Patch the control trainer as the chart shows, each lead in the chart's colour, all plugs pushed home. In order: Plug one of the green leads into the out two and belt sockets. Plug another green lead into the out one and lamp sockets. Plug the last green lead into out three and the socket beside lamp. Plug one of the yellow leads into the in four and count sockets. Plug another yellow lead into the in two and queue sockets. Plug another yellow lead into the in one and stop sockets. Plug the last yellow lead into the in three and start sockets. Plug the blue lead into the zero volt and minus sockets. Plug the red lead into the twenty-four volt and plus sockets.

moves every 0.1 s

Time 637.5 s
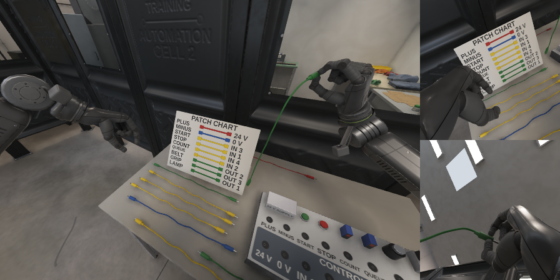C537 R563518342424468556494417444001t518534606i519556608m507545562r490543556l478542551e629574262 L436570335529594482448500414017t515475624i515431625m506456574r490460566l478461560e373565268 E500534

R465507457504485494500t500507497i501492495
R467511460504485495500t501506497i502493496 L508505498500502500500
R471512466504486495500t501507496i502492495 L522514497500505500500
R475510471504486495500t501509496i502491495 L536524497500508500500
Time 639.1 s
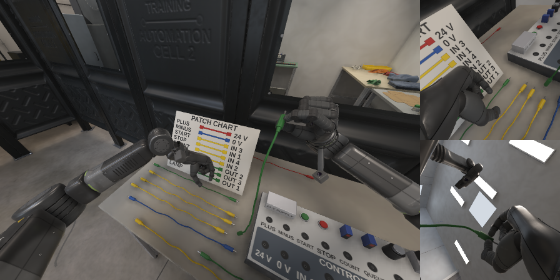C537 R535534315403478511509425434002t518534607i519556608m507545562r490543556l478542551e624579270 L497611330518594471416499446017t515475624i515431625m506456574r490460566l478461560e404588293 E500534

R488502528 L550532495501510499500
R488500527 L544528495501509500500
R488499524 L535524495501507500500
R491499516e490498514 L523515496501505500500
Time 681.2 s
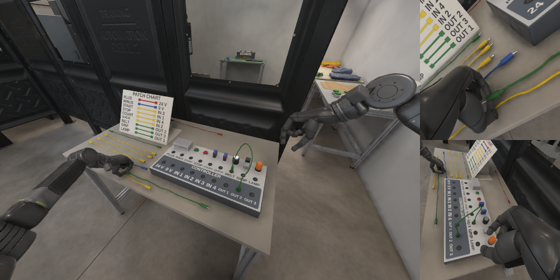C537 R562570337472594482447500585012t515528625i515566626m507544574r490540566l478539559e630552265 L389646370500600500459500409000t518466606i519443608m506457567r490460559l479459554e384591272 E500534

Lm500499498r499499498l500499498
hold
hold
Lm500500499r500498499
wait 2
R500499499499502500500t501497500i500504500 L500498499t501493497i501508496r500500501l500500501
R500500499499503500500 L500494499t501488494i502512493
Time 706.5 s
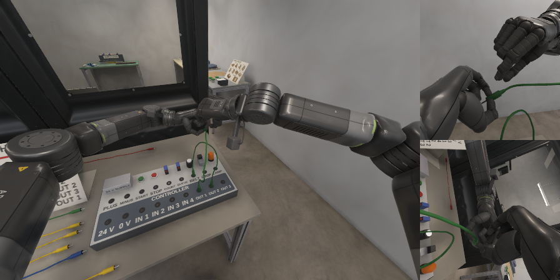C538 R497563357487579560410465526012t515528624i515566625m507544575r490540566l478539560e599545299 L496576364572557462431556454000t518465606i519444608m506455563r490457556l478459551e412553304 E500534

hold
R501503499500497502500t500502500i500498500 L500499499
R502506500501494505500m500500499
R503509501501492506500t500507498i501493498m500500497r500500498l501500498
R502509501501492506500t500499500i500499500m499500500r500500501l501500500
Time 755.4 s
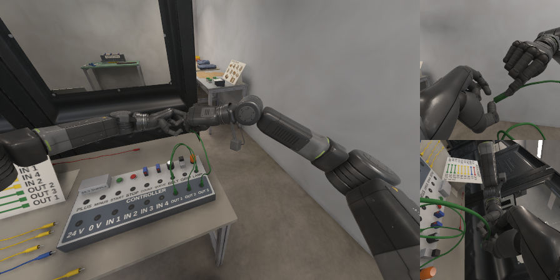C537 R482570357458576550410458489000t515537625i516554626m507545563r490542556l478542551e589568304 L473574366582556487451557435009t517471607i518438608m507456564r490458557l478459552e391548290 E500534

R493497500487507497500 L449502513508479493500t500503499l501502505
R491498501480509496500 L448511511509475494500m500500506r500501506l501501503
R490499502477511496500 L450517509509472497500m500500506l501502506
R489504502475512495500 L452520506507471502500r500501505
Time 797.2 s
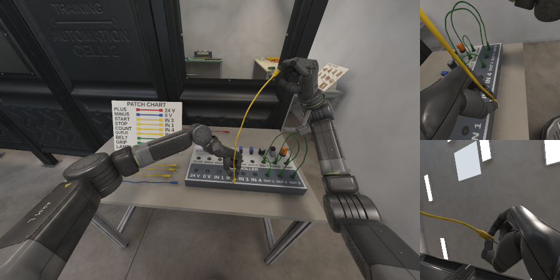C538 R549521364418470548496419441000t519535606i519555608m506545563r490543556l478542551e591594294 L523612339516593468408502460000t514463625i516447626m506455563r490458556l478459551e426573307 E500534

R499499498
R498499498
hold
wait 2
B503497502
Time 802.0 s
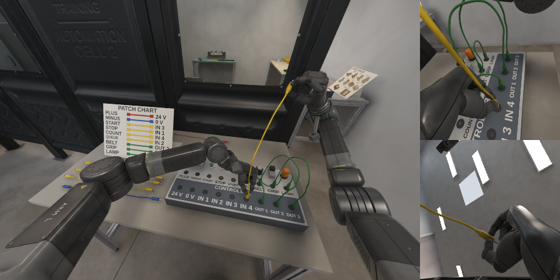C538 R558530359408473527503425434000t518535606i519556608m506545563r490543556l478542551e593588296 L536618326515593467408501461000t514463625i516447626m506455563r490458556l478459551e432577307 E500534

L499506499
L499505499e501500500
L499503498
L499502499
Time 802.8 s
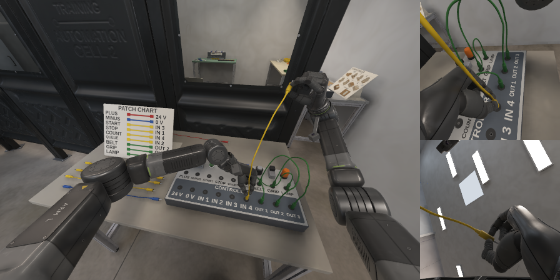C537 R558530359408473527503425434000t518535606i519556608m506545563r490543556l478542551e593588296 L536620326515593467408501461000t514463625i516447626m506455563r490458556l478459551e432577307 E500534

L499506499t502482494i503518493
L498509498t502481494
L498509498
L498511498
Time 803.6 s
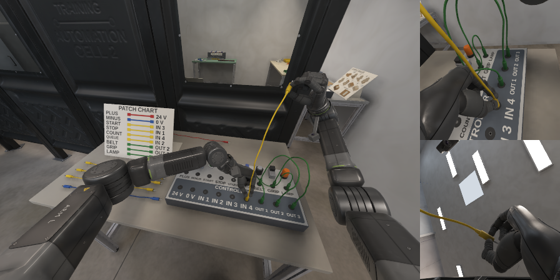C537 R558530359408473527503425434000t518535606i519556608m506545563r490543556l478542551e593588296 L536623327516593468408502461000t515462625i523447626m506455563r490457555l478458550e433579307 E500534

L499510497
hold
hold
L499505498t502483494
L500500499t502490496i496512495m500500503r500501502l500501501
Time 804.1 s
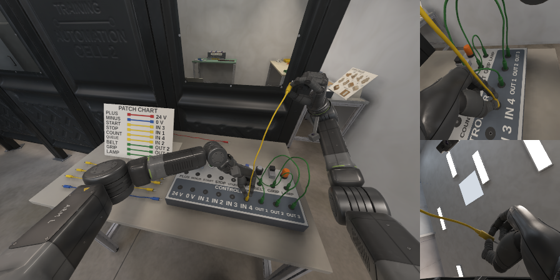C537 R558530359408473527503425434000t518535606i519556608m506545563r490543556l478542551e593588296 L536623327516593468408502461000t515461625i523447626m506455563r490457555l478458550e433579307 E500534

L500499499500502501500t501502498i494500498m500501506r500501503l501502505
R499499498500500499500 L500500499500503500500t501510499i494489499m500501511r500503507l501502508
R495504498494498496500 L500500499500504500500t501510500i496486499r500502508l501501505
R491509499488496492500 L498497499500504500500t501510500i497486499
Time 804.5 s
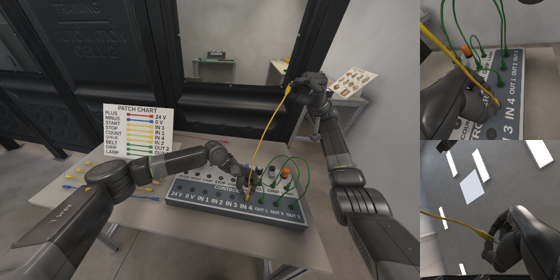C538 R557531359407475527502424435000t518535606i519556608m506545563r490543556l478542551e593588295 L536623327514593467407501464006t515469624i516439625m506457573r490460562l478460557e433579307 E500534

R488512499484495489500 L490486503500500500500t500504501i498494500r500499503l500500502
R487513499482494487500 L480475508500495500500i499499500r500500502
R486515499480494487500 L465468508t500499500e468482499
R485517499480494487500 L454467504501497500500r500500501e459482495
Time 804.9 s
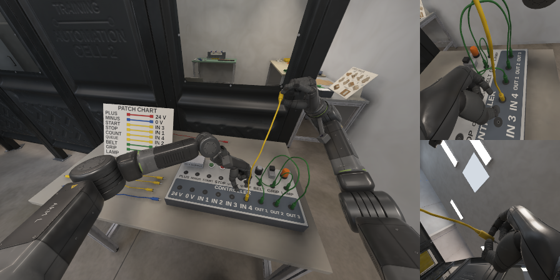C537 R553537359403496523493411455000t518535606i519556608m506545563r490543556l478542551e598588292 L529616329514593467408501461013t515473625i515433625m506456574r490460566l478460559e427575307 E500534

R485517499480494487500 L450465502503499500500t500499500i500501500l501501501e456482492
R486517498480494487500 L454460502507499499500e459480490
R486517498480494487500 L467452505513499499500e468473492
R486518497481494487500 L482446507520499499500
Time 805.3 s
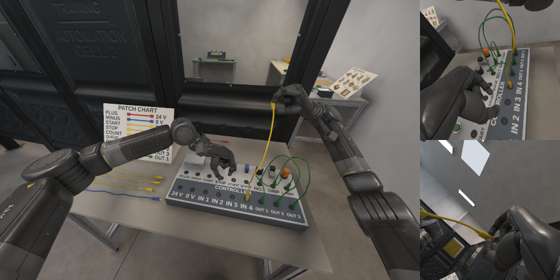C537 R547546358403521511478404482000t518535606i519556608m506545563r490543556l478542551e602587290 L512599331516597480409507460012t515472625i515434625m506456574r490460566l479461560e412567303 E500534

R486519497481494486500 L497441509525498499500
R485520496480494486500 L505440510528497499500
R485520496480494487500 L510441510528497499500
R484521495480494487500 L513442510529498499500
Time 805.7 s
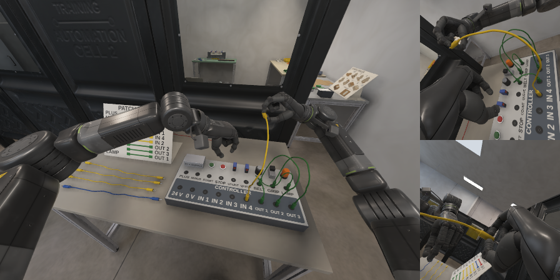C537 R542554357407537497463407502000t518535606i519556608m506545563r490543556l478542551e604584290 L513579336517598511410520461012t515472625i515434625m506456574r490460566l479461560e409554303 E500534

R484521495481494487500 L515444510528498499500e510467502
R483522494481494486500 L518447509529497499500e515471503
R483523493481494486500 L524462509528497499500e519480505
R483523493480494486500 L529481507525498498500
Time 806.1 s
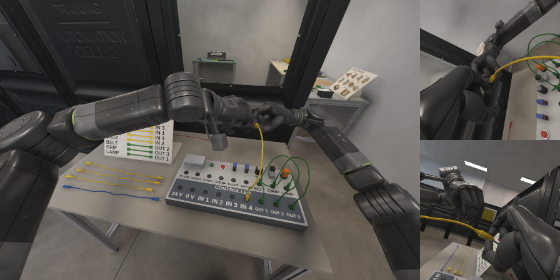C537 R537564354416550479446418520000t518535606i519556608m506545563r490543556l478542551e605581291 L520559342517587547412534468012t515472625i515434625m506456574r490460566l479461560e415544304 E500534

R483525493480494487500 L526505504516499499500
R483523493481495487500 L518518501
R484521493484495489500 L508517499
R487517494486496490500t499514493i504483487 L502508498501500499500
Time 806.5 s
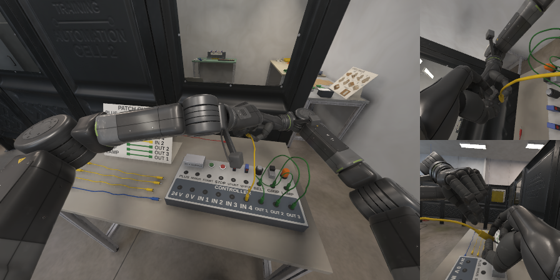C538 R531574351428555457431437536000t518535606i519556608m506545563r490543556l478542551e603580293 L529563344517579559412539473012t515472625i515434625m506456574r490460566l479461560e421547307 E500534

R492509496 L499500498
R496502497497499497500
hold
R499499499500500500500
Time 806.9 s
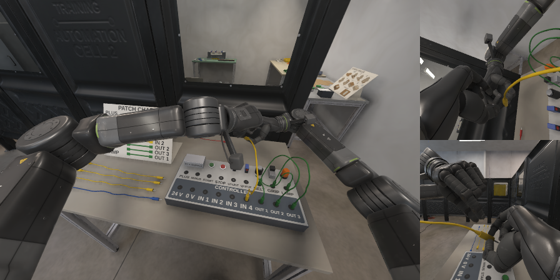C537 R530576350431556454428442538000t517535606i519556608m506545563r490543556l478542551e602579294 L529563344517579560412540473012t515472625i515434625m506456574r490460566l479461560e421547307 E500534

hold
R499499499
hold
R498499499 L498499499
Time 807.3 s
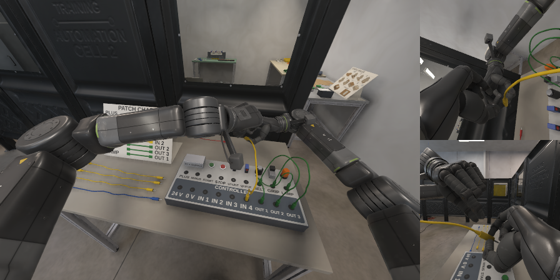C537 R530576350431556454428442538000t517535606i519556608m506545563r490543556l478542551e602579294 L529563344517579559412540473012t515472625i515434625m506456574r490460566l479461560e421547307 E500534

hold
L498499499
hold
hold
hold
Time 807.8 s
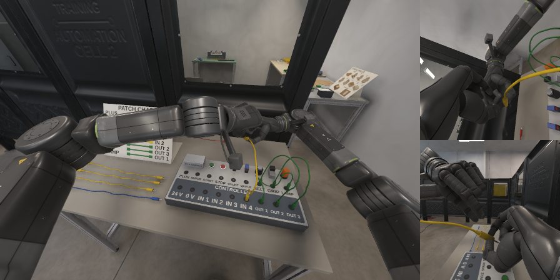C537 R529576350431556454428442538000t517535606i519556608m506545563r490543556l478542551e602579294 L528563344517579559412540473012t515472625i515434625m506456574r490460566l479461560e421547307 E500534

Rt502513494 L502506498503498502500t500498500
L505513498506497503500t501494499i501505499m500500499r500500499l500500499
L507517498506497503500t500498500i500502500m500500501r500499500l500499500
L506515498505498502500t500497499i500503499m499500500r500500499
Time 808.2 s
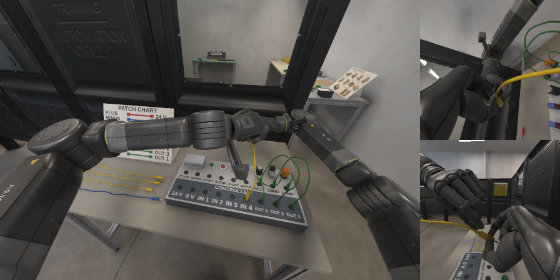C537 R529576350431556454428442538000t517535606i519556608m506545563r490543556l478542551e602579294 L530567344513576564412538472007t515468624i516436625m506456574r490460566l479461559e424550308 E500534

L503509498t500493498i501506498m500500498r500500498l500500498
L501503498501499500500t500502500i500500501m500500501r500501500l500501500
Lm500500501r500500501
Ll500500501
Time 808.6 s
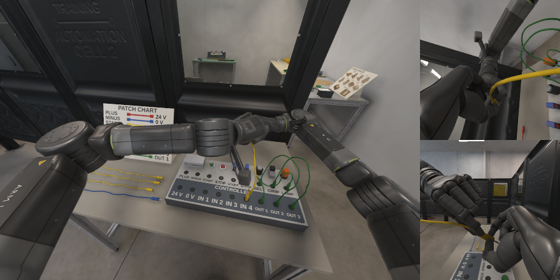C537 R529576350431556454428442538000t517535606i519556608m506545563r490543556l478542551e602579294 L531570344511574566412538472007t515469624i515436626m506457574r490460566l479461559e426551309 E500534

hold
Lt500496501i501506500
L498500499t500495500
Lt500495500i501507499
Lt500494500i500507500
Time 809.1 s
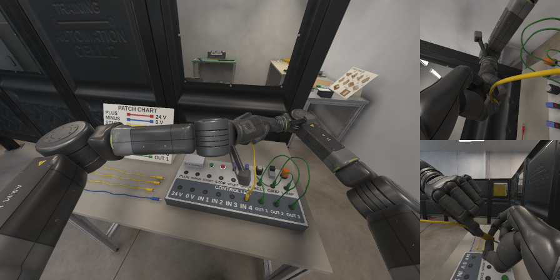C537 R529576350431556454428442538000t517535606i519556608m506545563r490543556l478542551e602579294 L531570344511574566412538472002t515466624i516442626m506457574r490460566l478461559e425551309 E500534

Li500506500
Lt500495500i501506500
Lt500497499i501505498
Lt500493497i501509497m500500498r500500498l501500499
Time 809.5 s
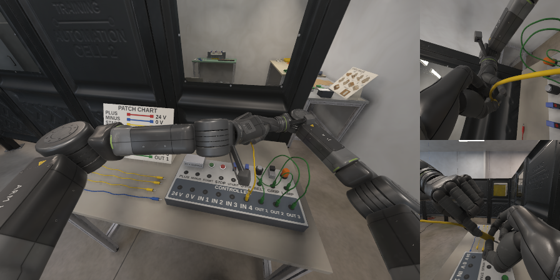C537 R529576350431556454428442538000t517535606i519556608m506545563r490543556l478542551e602579294 L531570344511574566412538472000t515464625i517446626m506457574r490460566l478461559e425551309 E500534

Lt501486495i502515495m500500497r500500497l501500497
Lt501484495i502514495m500500497
Lm500500497r500500497
Lm500500497r500500497l501500497
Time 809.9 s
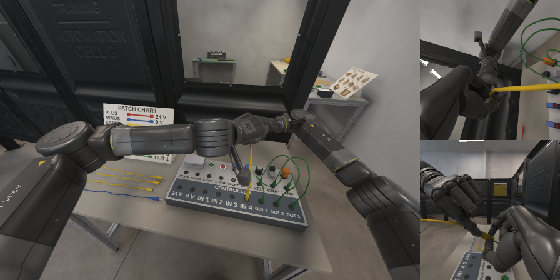C537 R529576350431556454428442538000t517535606i519555608m506545563r490543556l478542551e602579294 L531570344511574566412538472000t515464625i516448626m506456572r490460563l479461557e425551309 E500534

Lm500500497
Lm500500497r500500497
Lm500500497r500500497l500500498
hold
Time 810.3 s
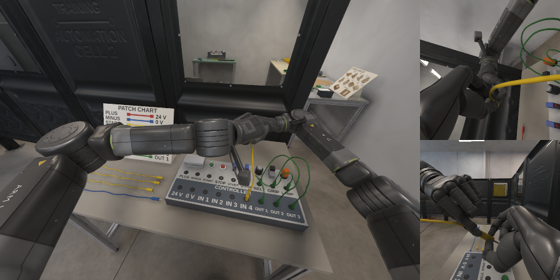C537 R529576350431556454428442538000t517535606i519556608m506545563r490543556l478542551e602579294 L531570344511574566412538472000t515464625i516447626m506456567r490460560l479461554e425551309 E500534

Lm500500497r500499497l500499498
hold
hold
R499498499500501501500t501507497i502491494 Lm500499498r499499499l500499499
R499499499500502503500t500499500i500499500
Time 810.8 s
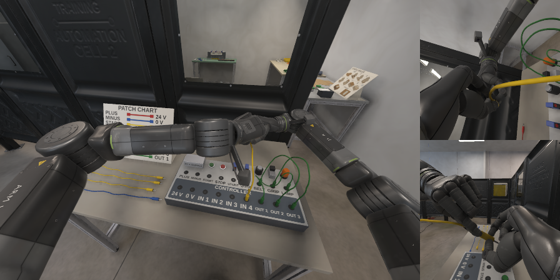C537 R529576350431556454428442538000t517535606i519556608m506545563r490543556l478542551e602579294 L531570344511574566412538472000t515464625i516447626m506456565r491459557l479460552e425551309 E500534

R500499498500502504500i500501500
R502498500500502503500t500498500i499502500 Lr500498499l500499499
R510491507501501500500t500498500i500502499
R519483515501501498500t500497500i500502500 L499500499499500500500
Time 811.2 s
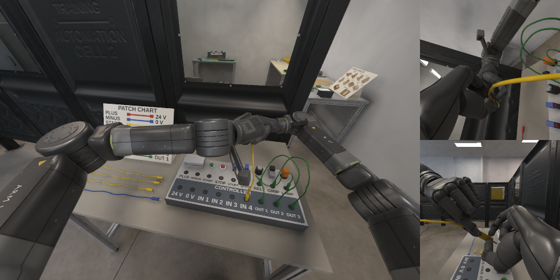C537 R531575352427553456431439540003t517533607i518558608m506545563r490543556l478542551e602580293 L531570344511574566412538472000t515464625i516447626m506455563r490457556l478458551e425551309 E500534

R528474521502505501500t500493500i499509499m500499504r500498503l500499501 L498506501493499499500
R535469524503511505500t500496500m500498507r500497504l501497503 L496513503485498499500
R539465523505517510500m500498508r500498507l501498505 L495521506477497498500e499503500
R539463522506520512500m500500506l501499503 L495525507473497498500
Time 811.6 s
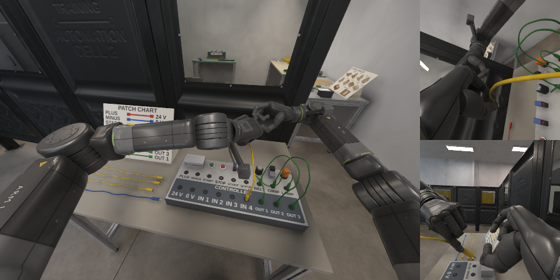C538 R543564361420550467440434545012t517527607i517566608m506543569r490540560l479539554e604574294 L530575344511584552413534464000t515464625i516447626m506455563r490457556l478458551e425552308 E500534

R538463521506522514500m500501504r500500504l500500502 L494528508471496498500
R536463520506523515500m500501503r500500502l500500502 L494527508471496498500
R537463519506524515500r500500502 L494529509471496498500
R538464518506525514500r500500502 L494530509471496497500
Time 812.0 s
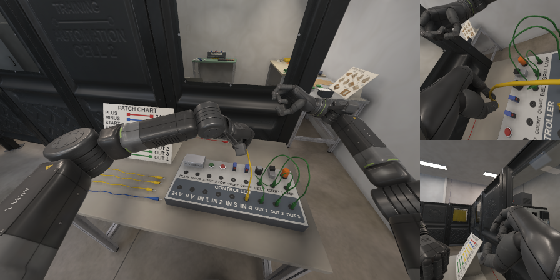C538 R557550371406535497469421553012t517528607i517567608m506543574r490540564l478539557e610575288 L528587347512598517416519449000t515464625i516447626m506455563r490457556l478458551e426557309 E500534

R539464515505525513500l501500502 L494533508471496497500
R540466513504526513500 L493537508472496498500
R542467511503526512500 L494544507476497499500
R544468509503527511500l500500501 L495549505482498499500e511527498
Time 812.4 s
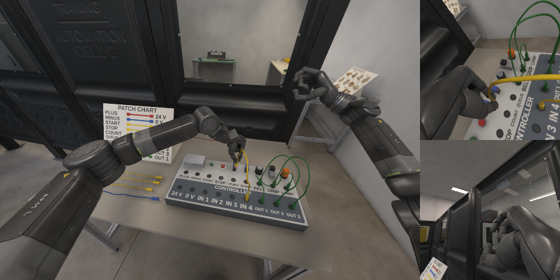C538 R574536378407518531502416554012t517528607i517567608m506543574r490540566l479539559e617577280 L526602349515597481419500441000t515464625i516447626m506455563r490457556l478458551e430566309 E500534

R542471507502527510500e512505481 L497544502490499499500e507523497
R540474505500528509500e513503480 L498534500e504517497
R534480503498529506500 L499518499
R526485502497529504500 L499506499
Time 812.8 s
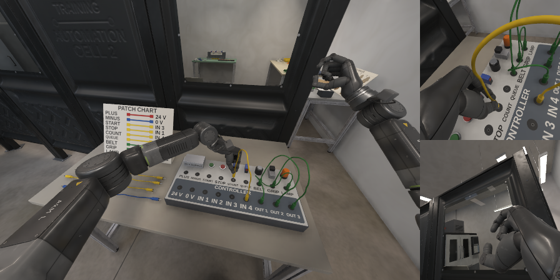C538 R590526382423508563530417547012t517528607i517567608m506543574r490540566l479539560e622578272 L526616349516595472420496440000t515464625i516447626m506455563r490457556l478458551e431574308 E500534

R513494500495528501500
R502502498493525499500
R496508495492521497500
R494510495493516497500
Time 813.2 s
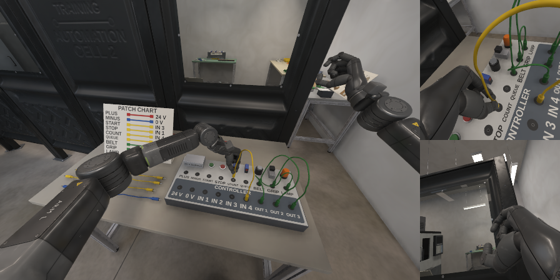C537 R594527383448514584545421541012t517528607i517567608m506543574r490540566l479539560e630566263 L526616350516595472420496440000t515464625i516447626m506455563r490457556l478458551e431574308 E500534

R496508497495509498500
hold
R499500499499501499500
hold
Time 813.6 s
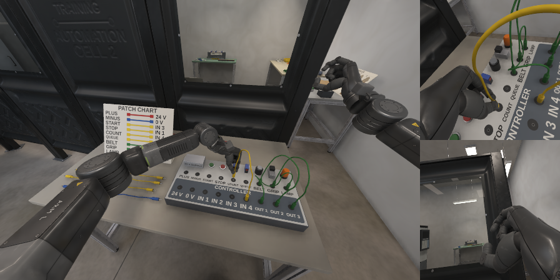C537 R594529383455519587547422541012t517528607i517567608m506543574r490540566l479539560e631563262 L526616350516595472420496440000t515464625i516447626m506455563r490457556l478458551e431574308 E500534

hold
hold
hold
hold
L499502499502500498500
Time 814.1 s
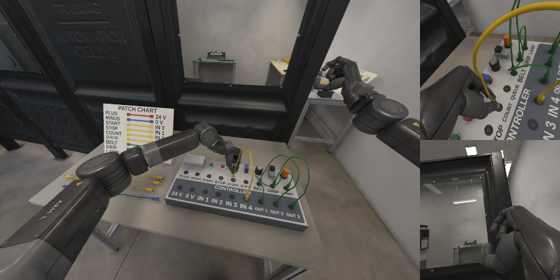C537 R594529383455519587546421541012t517528607i517567608m506543574r490540566l479539560e631562261 L526616350516595473420496440000t515464625i516447626m506455563r490457556l478458551e431574308 E500534

L499505498505500496500
L498506498504499496500
R498498499 L498505498
L499504499
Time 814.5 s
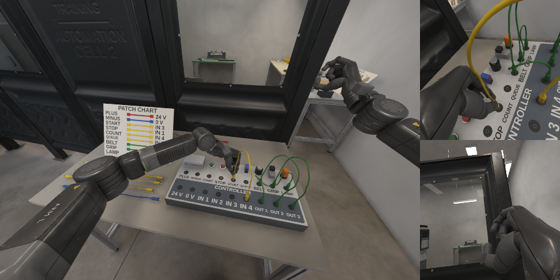C537 R593529383455519587546421541012t517528607i517567608m506543574r490540566l479539560e631562262 L526618350520595477420502439000t515464625i516447626m506455563r490457556l478458551e429576307 E500534

L500505499
L500505499
L499506499
hold
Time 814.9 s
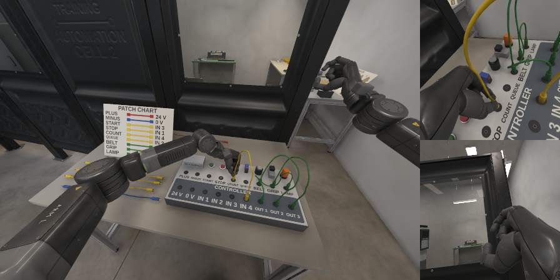C537 R594529383455519587546421541012t517528607i517567608m506543574r490540566l479539560e631562262 L526621350520595477420502440000t515464625i516447626m506455563r490457556l478458551e429577307 E500534

hold
hold
hold
hold
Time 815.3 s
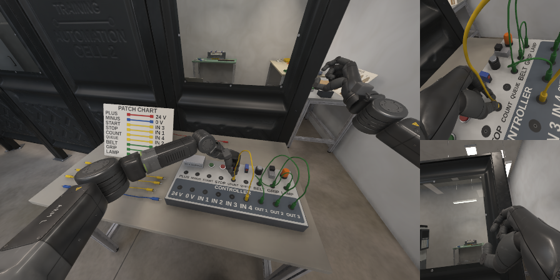C537 R594529383455519587546421541012t517528607i517567608m506543574r490540566l479539560e631562262 L526621350520595477420502439000t515464625i516447626m506455563r490457556l478458551e429578307 E500534

hold
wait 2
L498503499t502484495i503516494
L497505498t502483494i503517493
L497508498
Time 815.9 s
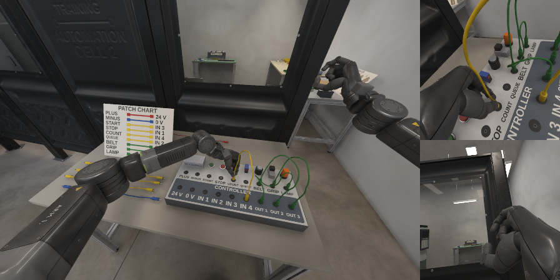C537 R593529383455519587546421541012t517528607i517567608m506543574r490540566l479539560e631562262 L526621350520595477420502439000t515463625i517447626m506455563r490457556l478458551e429578307 E500534

L497510498
L498512499
L498513499
L497514499
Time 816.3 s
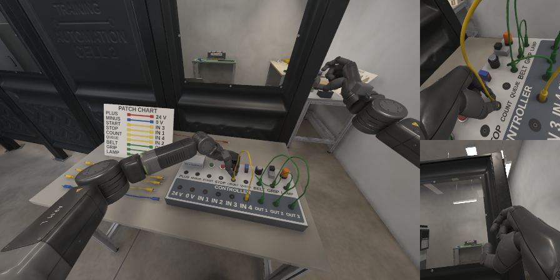C537 R594529383455519587546421541012t517528607i517567608m506543574r490540566l479539560e631563262 L526623350521595477421503439000t515463625i517447626m506455563r490457556l478458551e429579307 E500534

L497511498
L497511498
hold
hold
hold
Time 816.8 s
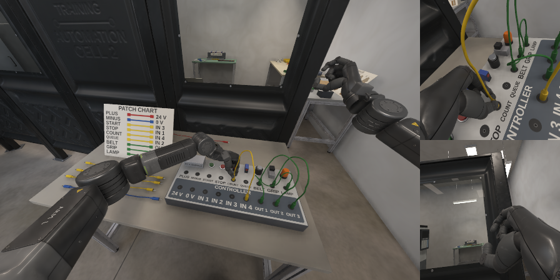C537 R594529383455519587546421541012t517528607i517567608m506543574r490540566l479539560e631563262 L526623350521595477421503439000t515463624i517447626m506455563r490457556l478458551e429580307 E500534

R495497486496498496500 L498505499500502501500t501486495i502515494r500500501l500500501
R491496472491497493500 L499500499500504501500t500495498i500504498m500501505r500501504
R489495461488497490500 L499499499500505501500t500505499i499492499m500501506r500503508l501502505
R488496460486496490500 L499500499500504501500t500509500i499487500m500501509r500501506l501503508
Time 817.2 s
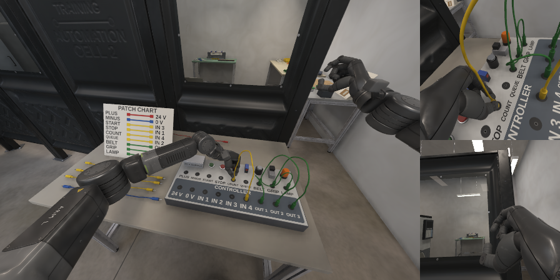C537 R591529374455530584539422549012t517528607i517567608m506543574r490540566l479539560e634556254 L526623350519595476418502443000t515464624i516445626m506456567r490459559l478459552e430579306 E500534

R488496460486496489500 L498496500t500510500i499487499r500501503
R487496458486495489500 L495485504500499500500i499491500m500500505r500500502
R485498456485495488500 L492473508500495500500t500502500i500497500r500501503
R483499454483494487500 L491461509500495500500i500500501r500500502e494477505
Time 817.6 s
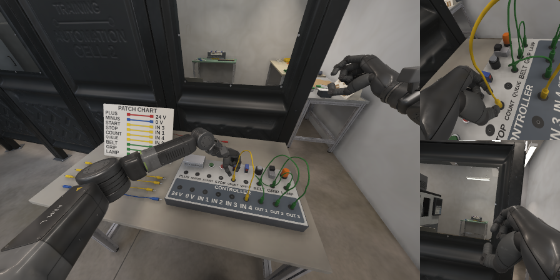C537 R587529358457551574526428565012t517528607i517567608m506543574r490540566l479539560e636552243 L524619351519595476419502442013t515473624i515433625m506456574r490460564l479461559e429577307 E500534

R480502451481493485500 L492449509i500501500r500500502e497470506
R479509455479492483500 L488443508500499500500e494469504
R478519462478492482500 L482442505500498499500e490471502
R478531476477493482500 L471450499500497500500
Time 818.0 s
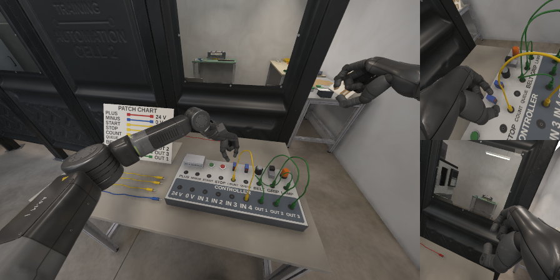C537 R581533341464576554506444583012t517528607i517567608m506543574r490540566l479539560e637551241 L520599355520595477421502439012t515472624i515434625m506456574r490460566l479461559e426566309 E500534

R477540487477493483500 L459458494499495500500
R478547497478493483500 L449470490499494500500
R479551503479493484500 L444479488499493500500
R480552506480494484500e491488531 L443483486499493500500e451494478
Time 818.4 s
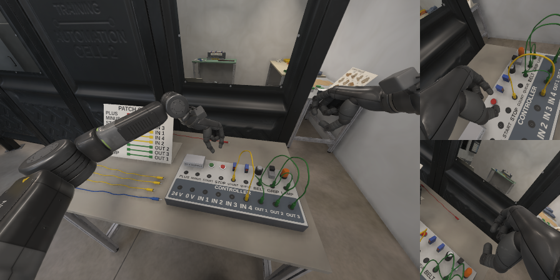C537 R573552337480594526488471595012t517528607i517567608m506543574r490540566l479539560e635547250 L503586352522595478426502433012t515472624i515434625m506456574r490460566l479461559e411561304 E500534

R481552506481494485500 L442485485499493500500e452494475
R484544504484495486500 L442485484499493500500e454494472
R487535503487496489500 L442486484498493500500e458496470
R491521501492498493500 L442485485498493500500e460495467
